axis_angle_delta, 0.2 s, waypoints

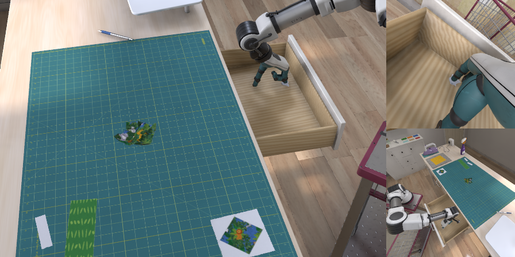R 106 -647 799, 4 -4 -100, -73 68 -6, 68, tips 15 -12 123, 16 97 126, 7 43 74, -10 40 66. Camera 1279 -161 1832, -58 -40 -71, -56 83 -2

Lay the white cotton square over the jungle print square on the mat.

position: 0.4 -0.6 -0.3; rotation: -0.10 -0.12 -0.99 4.9; gripper: 6.5; thumb: 0.0 0.0 0.0; index: 0.0 -0.6 0.1; middle: 0.0 0.0 0.0; ring: 0.0 0.0 0.0
